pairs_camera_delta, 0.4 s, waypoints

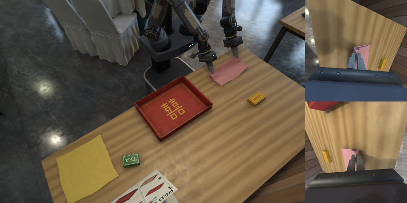R 364 -186 1147, 39 83 39, -41 -22 88, 5. L 540 -298 1203, 40 83 40, 41 23 -88, 5. Base. Camera 1706, -8 -55 -83

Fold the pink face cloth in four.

R: position x=-7 y=+1 z=+21 rotation rx=-3.7 ry=+2.2 rz=-0.7 grip=+1 | L: position x=-2 y=+2 z=+20 rotation rx=-3.7 ry=+2.4 rz=-1.2 grip=+1 | base forward=+0 left=+0 turn_left=+0.0
